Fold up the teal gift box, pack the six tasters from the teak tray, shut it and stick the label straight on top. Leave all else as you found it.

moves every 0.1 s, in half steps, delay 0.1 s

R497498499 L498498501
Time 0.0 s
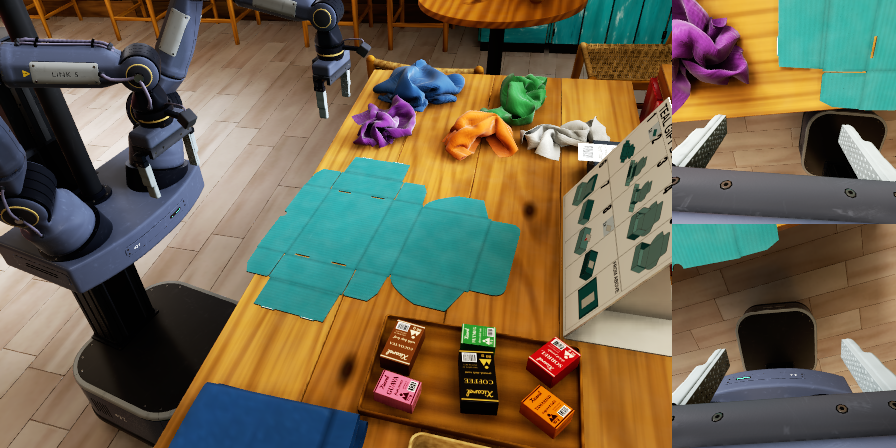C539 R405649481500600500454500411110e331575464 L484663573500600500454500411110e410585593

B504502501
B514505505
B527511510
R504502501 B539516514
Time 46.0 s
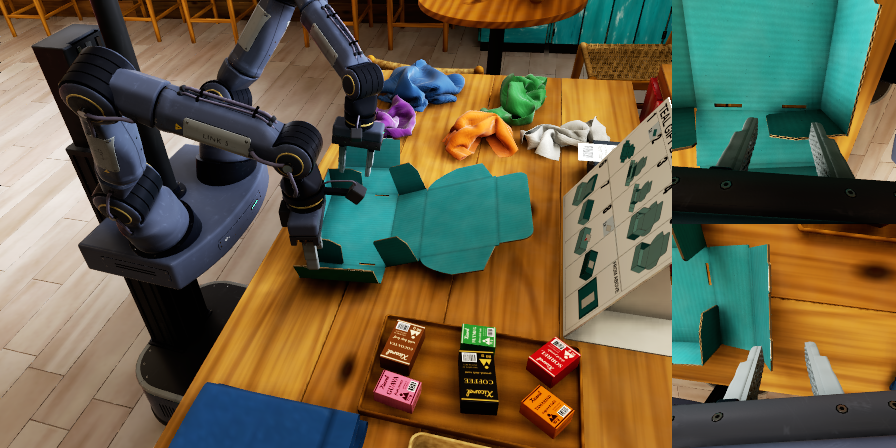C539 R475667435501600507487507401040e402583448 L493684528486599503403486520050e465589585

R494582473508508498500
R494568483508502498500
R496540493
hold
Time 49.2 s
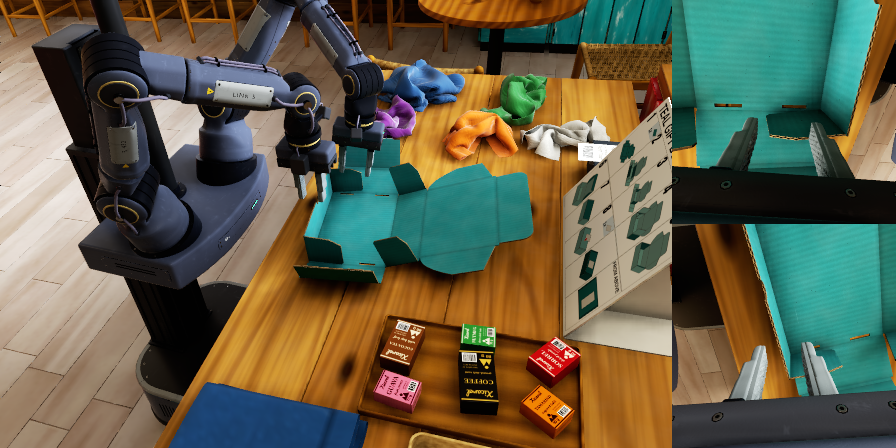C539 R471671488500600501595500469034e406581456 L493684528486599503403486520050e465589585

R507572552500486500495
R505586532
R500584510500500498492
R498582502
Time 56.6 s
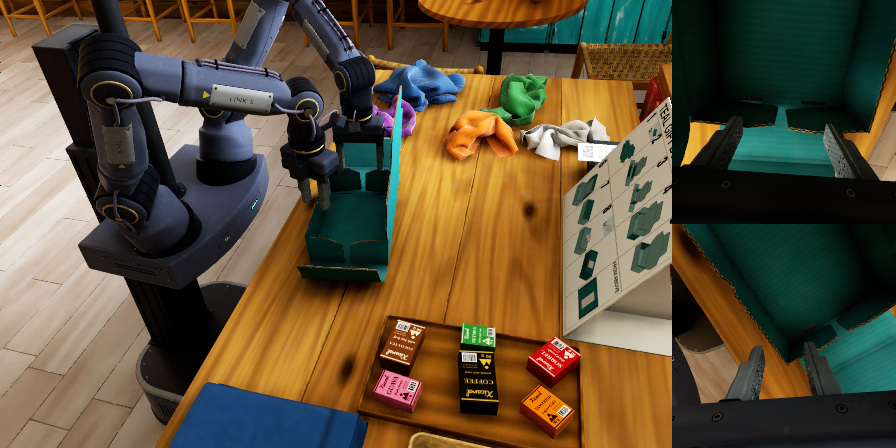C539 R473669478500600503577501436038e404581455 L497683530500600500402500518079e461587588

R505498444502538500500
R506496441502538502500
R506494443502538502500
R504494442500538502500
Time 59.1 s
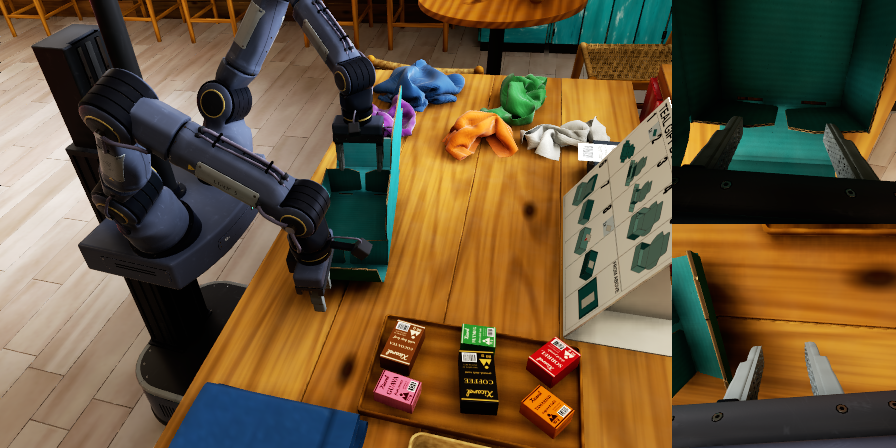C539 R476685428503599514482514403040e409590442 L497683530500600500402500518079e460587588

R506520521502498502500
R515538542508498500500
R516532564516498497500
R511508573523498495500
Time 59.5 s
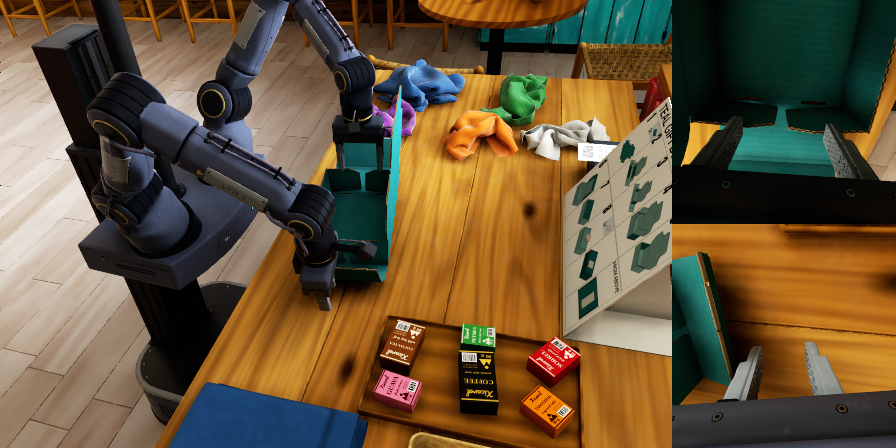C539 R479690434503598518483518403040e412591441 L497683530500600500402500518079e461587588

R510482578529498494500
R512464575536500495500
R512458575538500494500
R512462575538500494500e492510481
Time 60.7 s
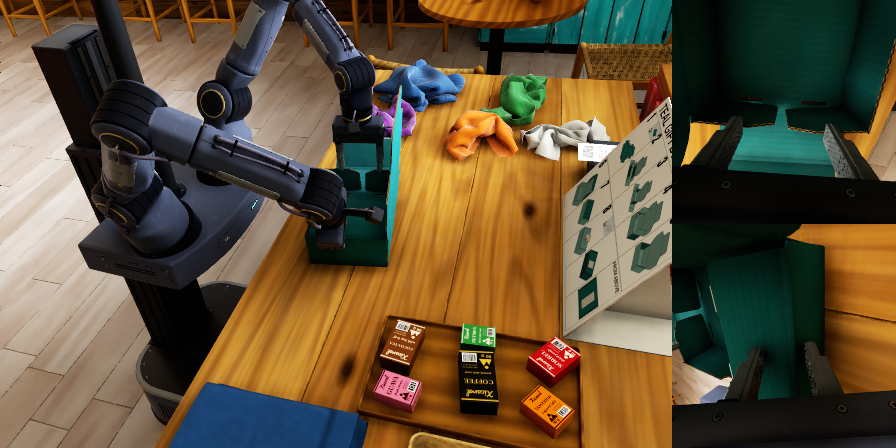C539 R485683470509584553486554417040e413593439 L497683529500600500402500518079e461587588

R499520506464500505500
R499522506462500506500
R499524506462500506500
R499524506462500506500
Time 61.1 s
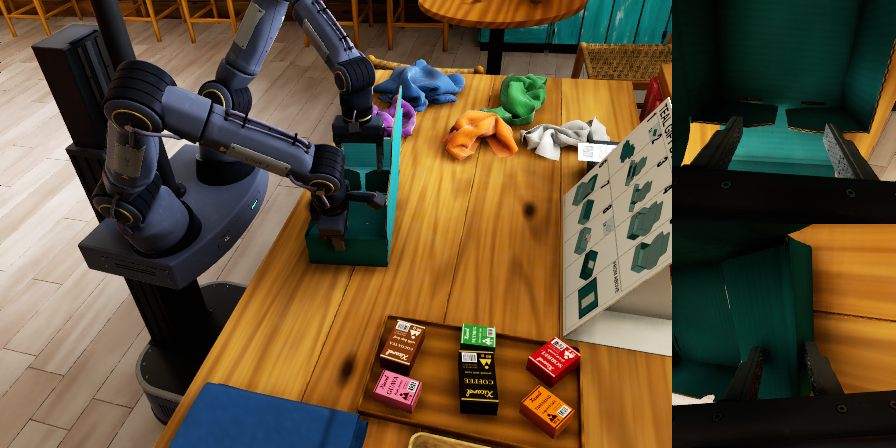C539 R485686471505595530485530406041e415589448 L497683529500600500402500518079e461587588

R499520504469500507500
R498516502475500505490
R500514498482500502500
R499512494488500502490
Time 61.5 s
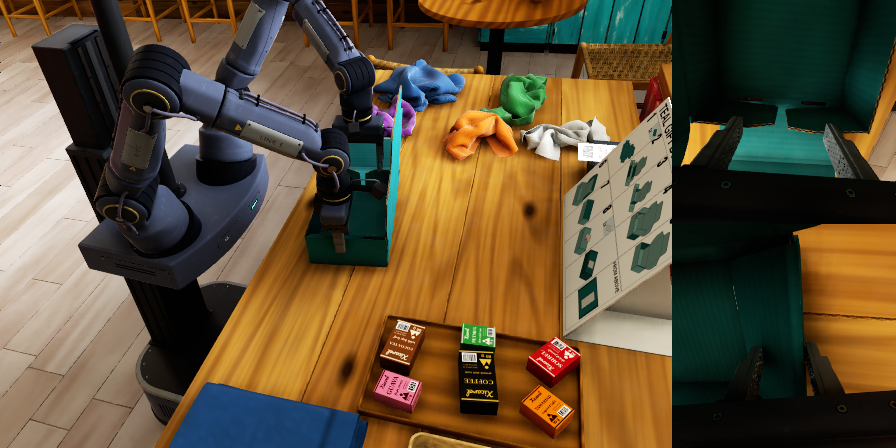C539 R485689471501600508484509402041e420587457 L497683529500600499402500518079e461587588

R498510492494500501487
R497510495496500501500
hold
R497504496
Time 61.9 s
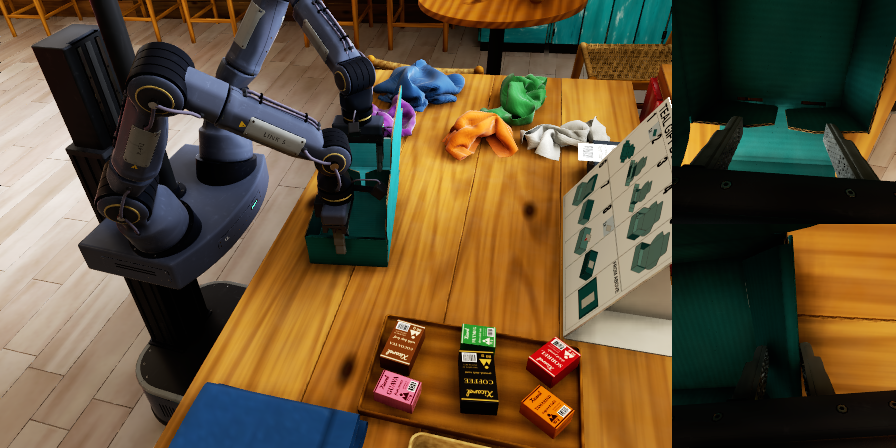C539 R485691470501600503484504401027e421587459 L497683529500600499402500518079e461587588

hold
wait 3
L496482503
L495450503502500500503
R498502500500500500497 L500426508500490498503
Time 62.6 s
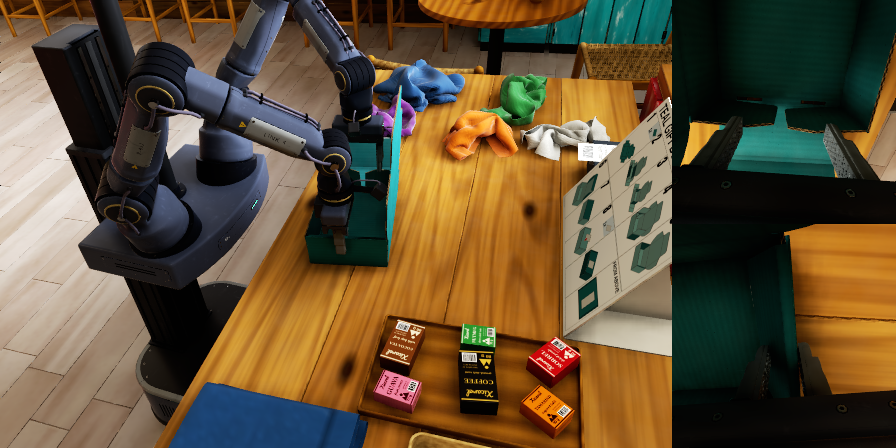C539 R485691470500600503484503401026e421588459 L497682530499600500402499518080e460586588

R498502500500500500496 L502428518500478498494
R498502500500500500508 L503454526498468500500
L501484526498464500491
L502498528498462500500
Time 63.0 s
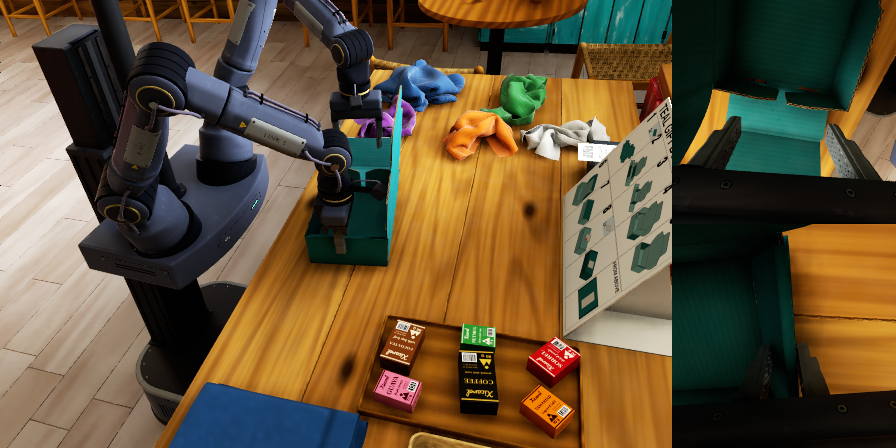C539 R485691470500600503484503401024e421588459 L497669533500600499400500504083e453582592

L500498529498462500492
L502498528498462500500
L502500530498462500497
L503500532500460502500
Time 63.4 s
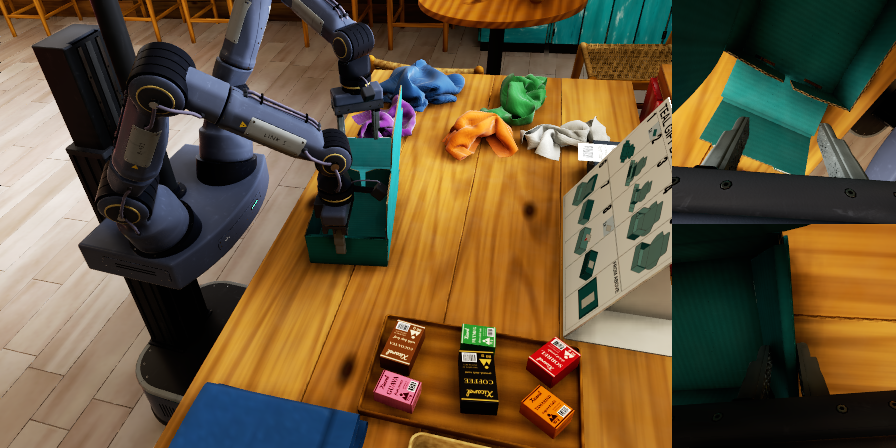C539 R485691470500600503484503401024e421588459 L498668539500600498403499477066e449581594

L503498532500460502496
L502498528498462500500
L501498526498462500497
L502496528498462502500
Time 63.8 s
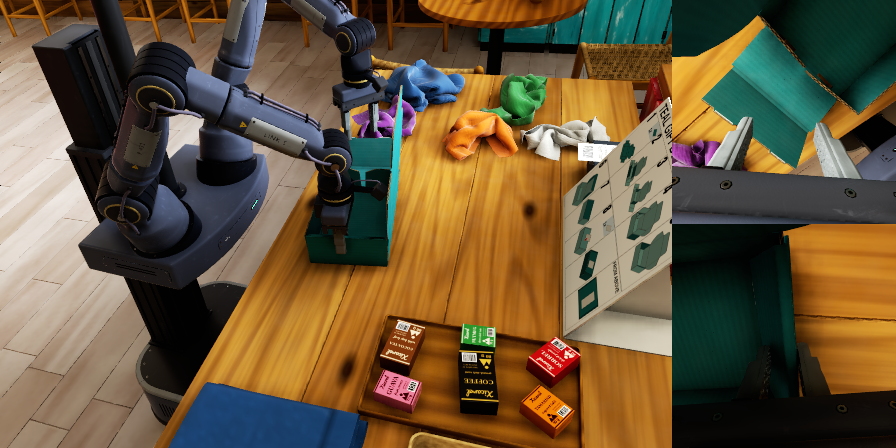C539 R485691470500600504484504401025e421588459 L499668545500600497414498450059e445580597

L502496528498462502496
L500498529498462502500
L500498529498462502497
L502500530498462502500
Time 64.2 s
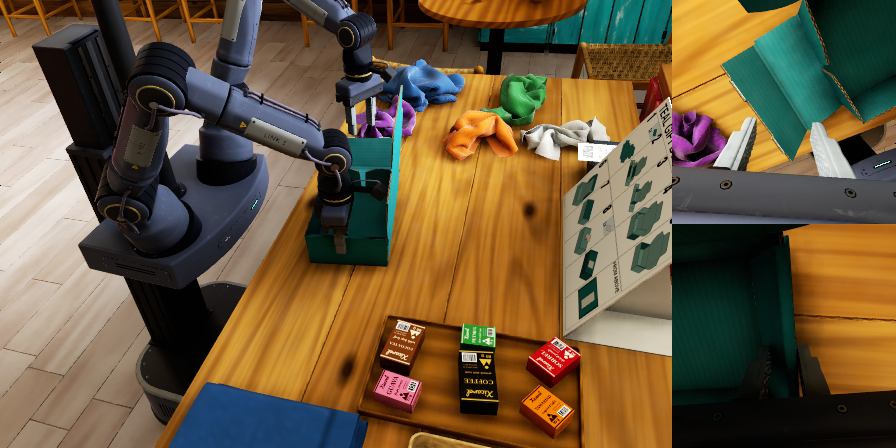C539 R485691470500600504484504401025e421588459 L499668551499600495431496428052e442579598

L504500530500462502496
L502498530500462502500
L502496530498462500496
L500498531498462502500
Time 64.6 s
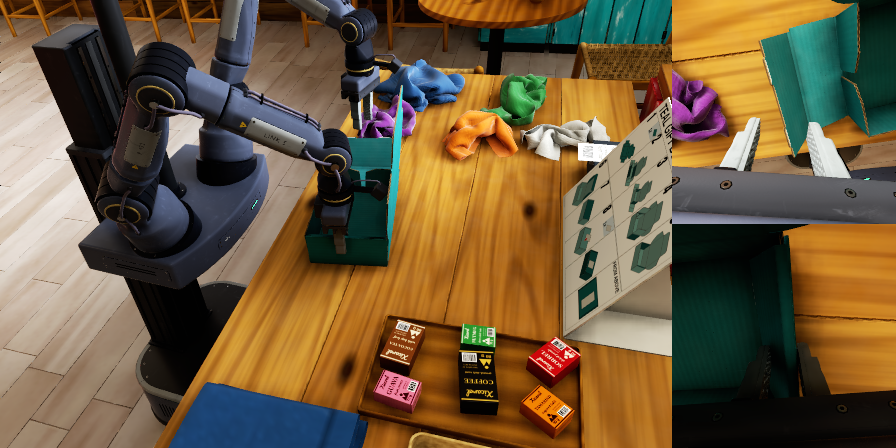C539 R485691470500600504484504401025e421588459 L500668558499600495454495411045e440579600

L500508529498462502500
L502536528495470503500
L502566528491478504500
L505578523490488502500
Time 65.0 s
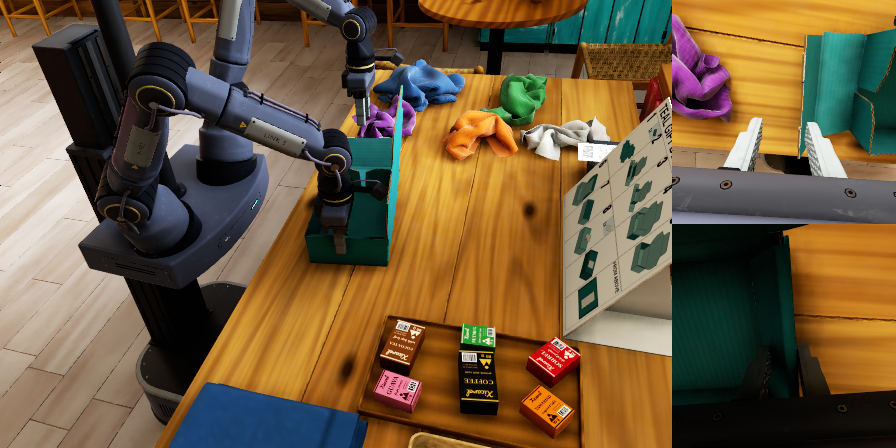C539 R485691470500600504484504401025e421588459 L501671564499600492479492403041e439578601

L505568513492496500503
L503538504
hold
L498498500
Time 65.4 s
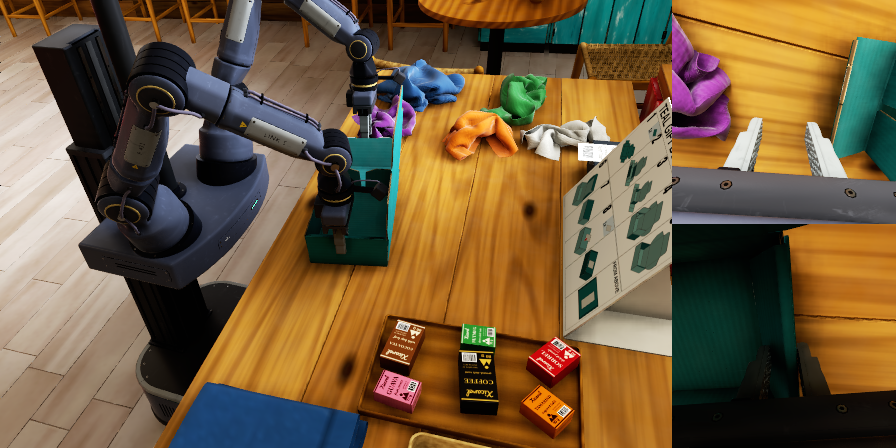C539 R485691470500600504484503401025e421588459 L502685567498599486484486402041e445581601

L498498500500500500503
L498498500500500500496
hold
hold
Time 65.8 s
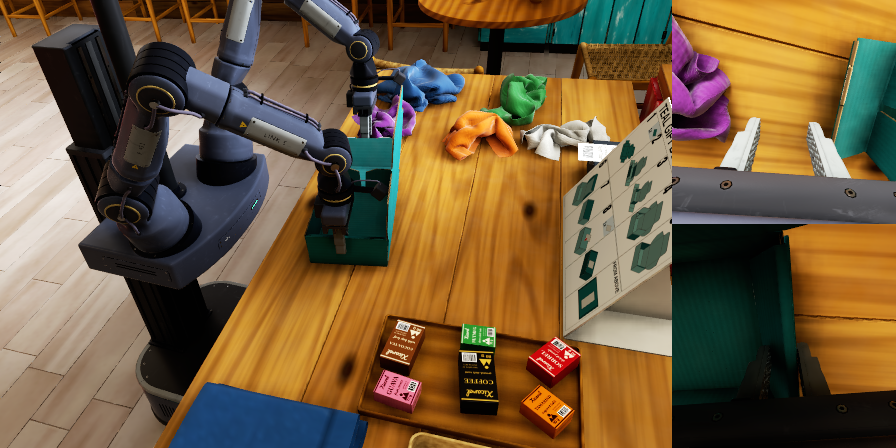C539 R485691470500600504484504401025e421588459 L502685567498599486484486402045e445581601

L495520485496502501505
L489538468490502502500
L487530448482500504500
L486506433474500503500
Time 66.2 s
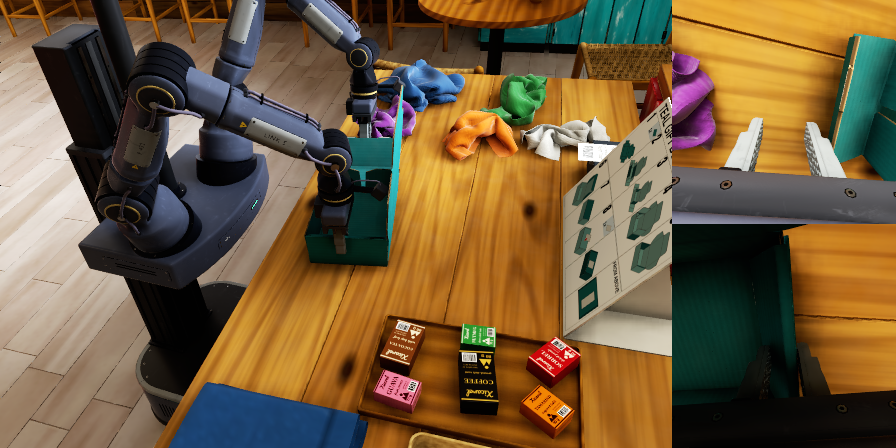C539 R485691470500600504484504401025e421588459 L501690563497598482484481403040e447582600

L486480425468500505500
L487464427464500505500
L487456427462500506500
L483462430464500505500
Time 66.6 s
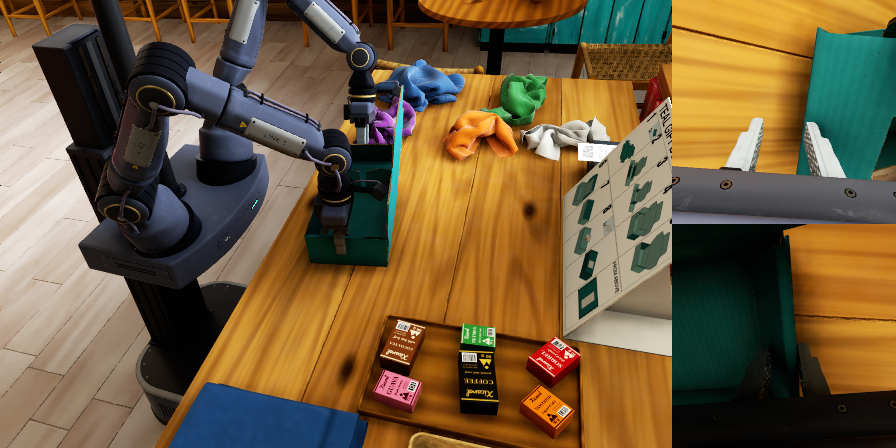C539 R485691470500600503484503401025e421588459 L498685548493591459485459410040e449583602

L483472436472500504500e507508513
L483482440480500504500
L487494448490500502500
L490504451
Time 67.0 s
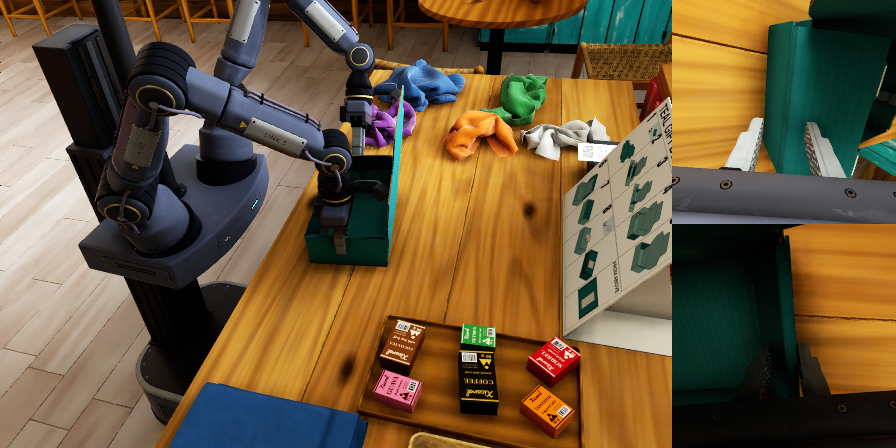C539 R485691470500600503484503401025e421588459 L495680535490582444487443419040e450584604

L492510461502500500500
L492514471508500498500
L494518483520500496500
L496520491530500496500
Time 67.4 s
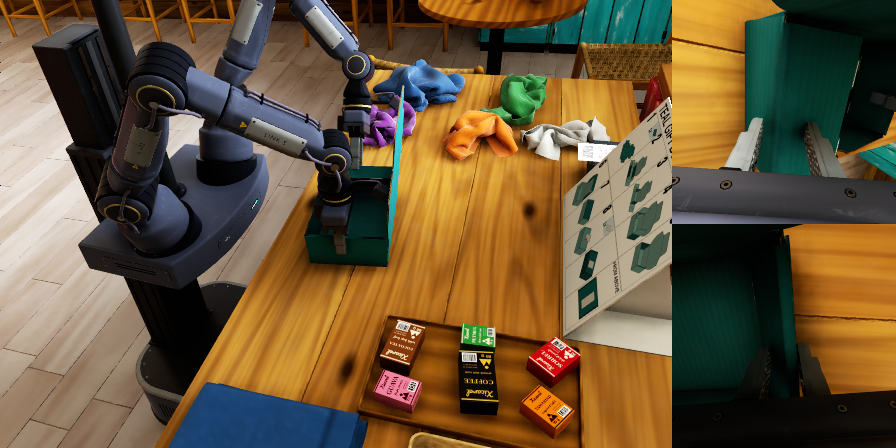C539 R485691470500600503484503401025e421588459 L494682527491584447487446417040e453585601

L497518495536500495500
L497520495538500494500
L497520496538502494500
L498520500538500494500
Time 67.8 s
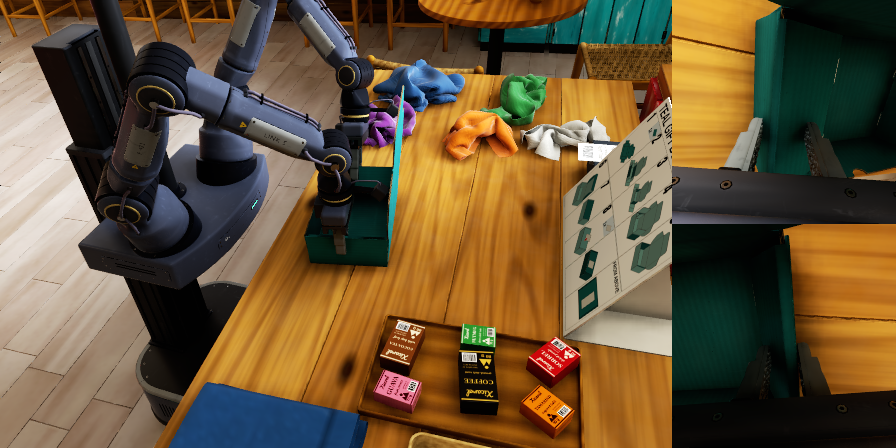C539 R485691470500600503484503401025e421588459 L494686526495595470485469406041e454583591

L498518500533500493497
L498516502527500494490
L499512504520500496500
L500510508512500498500
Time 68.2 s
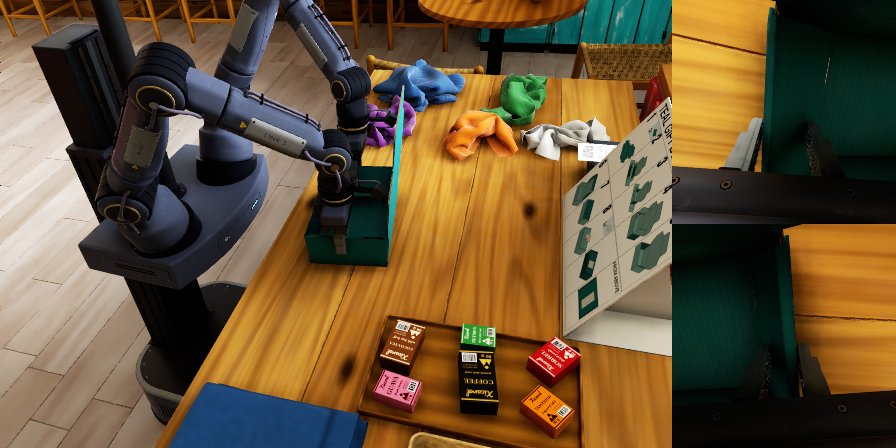C539 R485691470500600503484503401025e421588459 L494689526499600491484491402040e456583580

L499508506506500499490
L500508508504500499500
hold
hold
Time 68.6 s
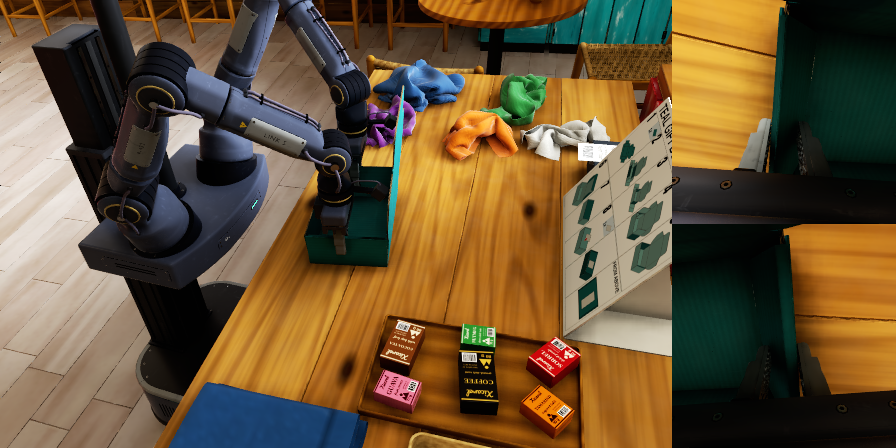C539 R485691470500600503484503401026e421588459 L494690528500600496484496401025e456583578

hold
R502502502493500487497 L502504502503500487500
R506504501488500474490 L506504501504500472492
R506504501489502468490 L509504502499500465494
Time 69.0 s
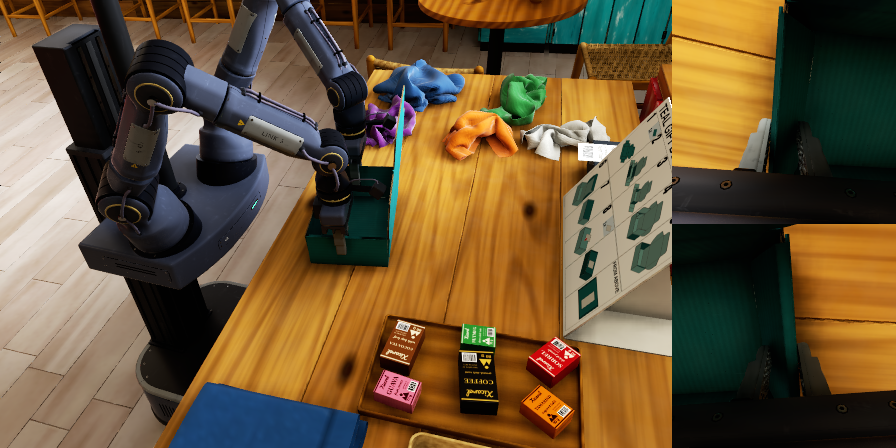C539 R486691470506600500484501401026e420587460 L495691528506600498484499401024e455582577

R510504498493502467490 L513504501495500466488
R511506496495500466490 L513504503495500466500
R513510493493500467490 L515506501495500466490
R512512491493500465490 L515508501495500466490
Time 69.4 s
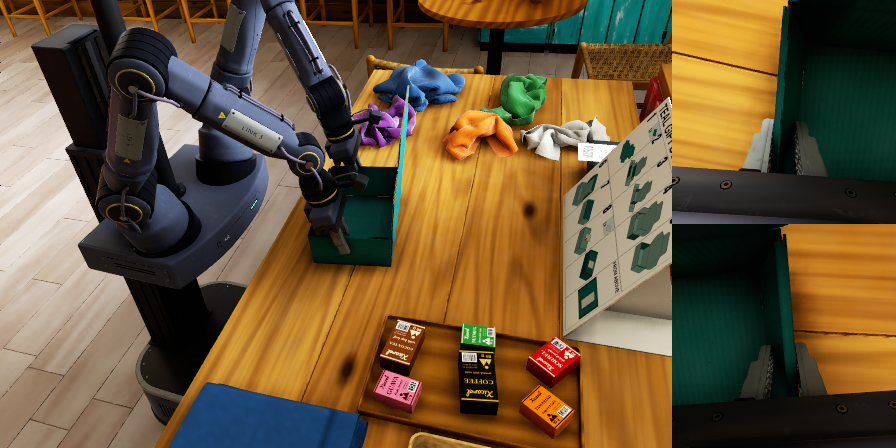C539 R487691469529596495484500401022e414583462 L497692528530595496484500401018e449579574

R512514491493500465500 L515508501495500466491
R510516490494500471500 L512510499493500469493
R508520490493502477500 L512512499495500475500e457500423
R508522490492502479500 L510512500498500480500e467506429
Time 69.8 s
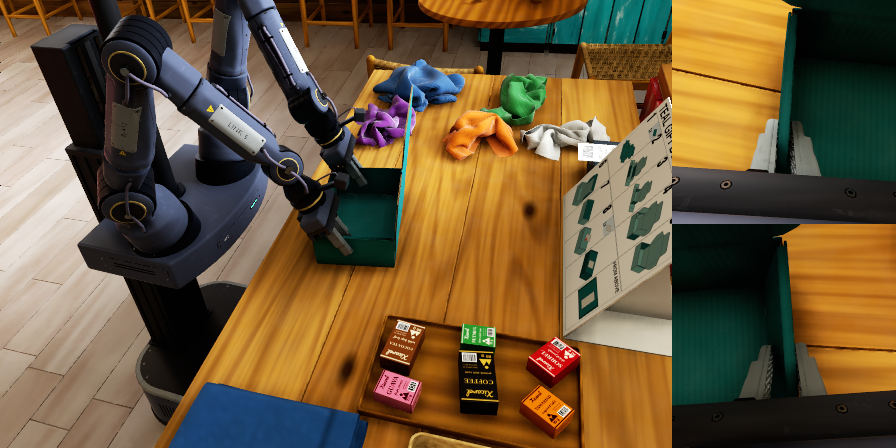C539 R489691468550586494484502401021e411580469 L499692528550586491483500401011e440576565

R510524490 L510514500499500488500
R510528488 L510516500
hold
R510528488
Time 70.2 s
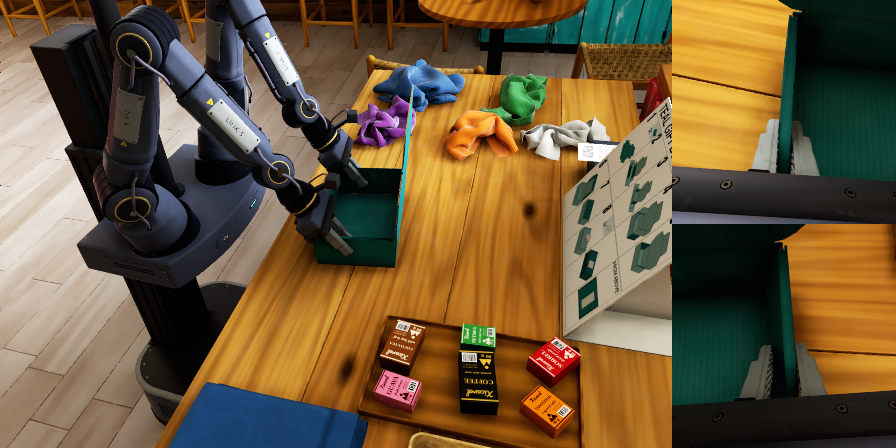C539 R489691468557582492484502401021e413579479 L499693529557581490483500401009e435577556

hold
hold
hold
hold
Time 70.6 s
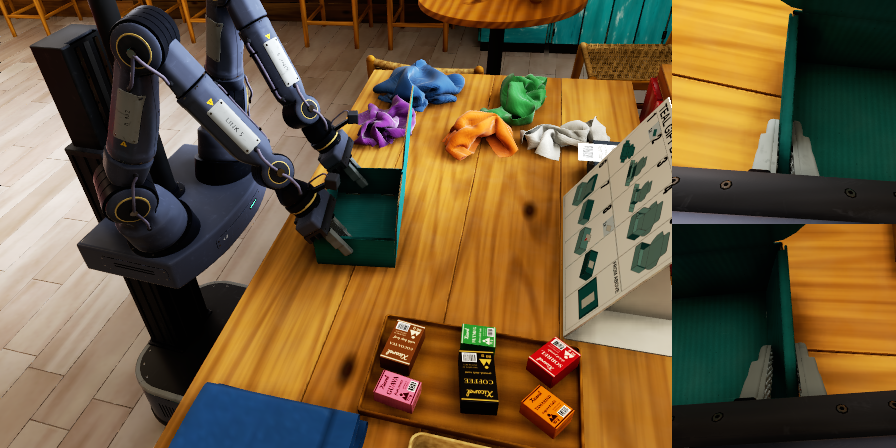C539 R489691468557582492484502401021e413579479 L499693529557582490483500401009e435577556

hold
R510526488
R506518489 L502508500
R500506490 L498510502
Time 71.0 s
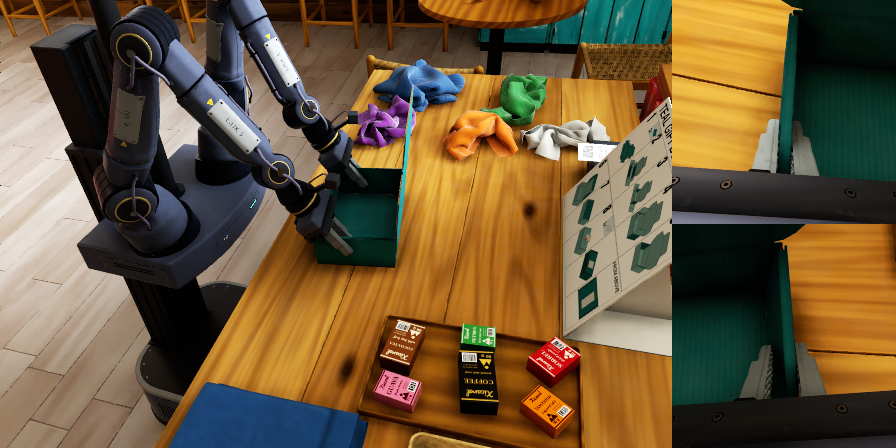C539 R489691468557582492484502401021e413579479 L499693528557582490483500401009e435577556

R498500490 L496510503
R496496493 L495510503
R496494493494502501500
hold
